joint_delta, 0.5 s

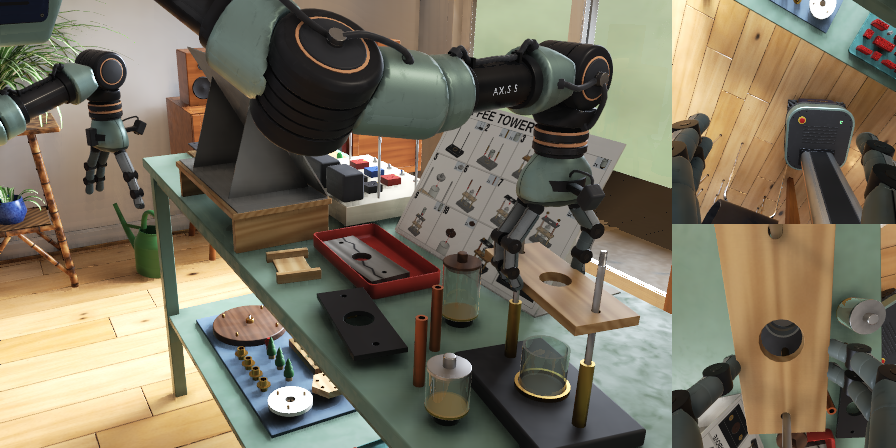R joints 12 53 71 52 -90 -161, 439 -601 177, 0 0 -100, -83 56 0, 73, tips 0 -46 145, 12 44 147, -12 44 146. L joints -4 0 111 0 -106 90, 389 238 115, 0 0 -100, 0 -100 0, 126, tips 0 75 145, 12 -74 147, -12 -74 147. Torso joints 861. Base. Camera -304 -889 525, 72 60 -36, 64 -77 0

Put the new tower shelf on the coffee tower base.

R497494494494509498485t500541489i500466493m500466493 B500500500
